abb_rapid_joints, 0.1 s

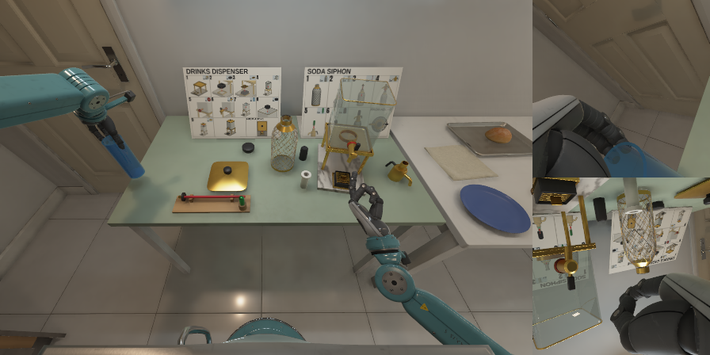R joints -10 40 -28 119 -98 -40 -5, 449 -277 991, 72 -43 55, 64 71 -28, 0, tips 33 78 94, 29 110 121, 5 40 64. L joints 106 43 -122 60 70 -65 87, 629 483 965, 0 -1 -100, -50 -87 0, 48, tips 15 -11 125, 22 -75 125, 4 -75 125. Torso joints 319. Base. Head 0 50. Camera 140 1 1371, 64 0 -77, 0 -100 0
T_ROB_R: MoveAbsJ [-9.5,40.0,-28.2,119.4,-98.1,-40.4,-5.3], vmax, fine, tool0;
T_ROB_R: g_MoveTo 0.0;
T_ROB_R: Set_thumb [32.9,78.2,94.2];
T_ROB_R: Set_index [28.6,109.7,121.2];
T_ROB_R: Set_middle [5.1,39.8,64.0];
T_ROB_L: MoveAbsJ [105.6,43.1,-121.8,60.2,70.1,-64.6,87.5], vmax, fine, tool0;
T_ROB_L: g_MoveTo 48.5;
T_ROB_L: Set_thumb [15.3,-11.4,124.5];
T_ROB_L: Set_index [21.8,-74.7,125.4];
T_ROB_L: Set_middle [3.7,-74.9,125.2];
Set_torso [319.4];
Set_base [0.0,0.0,0.0];
Set_head [0.0,50.1];

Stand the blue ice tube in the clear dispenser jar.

T_ROB_R: MoveAbsJ [-9.4,40.0,-28.1,119.1,-98.1,-40.4,-5.1], vmax, fine, tool0;
T_ROB_R: Set_thumb [32.9,78.1,94.1];
T_ROB_R: Set_index [28.9,109.9,121.0];
T_ROB_R: Set_middle [5.0,39.9,63.9];
T_ROB_L: MoveAbsJ [105.4,42.7,-121.8,59.8,70.2,-64.7,87.4], vmax, fine, tool0;
T_ROB_L: g_MoveTo 33.5;
T_ROB_L: Set_thumb [16.2,-32.3,121.5];
T_ROB_L: Set_index [21.0,-60.4,122.4];
T_ROB_L: Set_middle [4.1,-66.7,123.0];
Set_base [10.6,-16.1,0.0];
